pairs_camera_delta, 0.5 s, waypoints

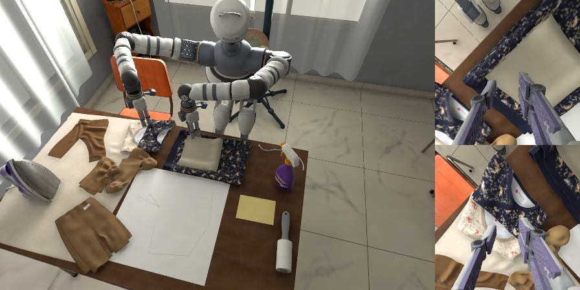R -338 -119 1302, 4 62 79, 53 65 -54, 36. L -115 -63 1299, 4 62 78, 53 65 -54, 36. Camera 1064, -3 -62 -78

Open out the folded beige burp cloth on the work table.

R: position x=+0 y=+0 z=-1 | L: position x=+1 y=+37 z=+46
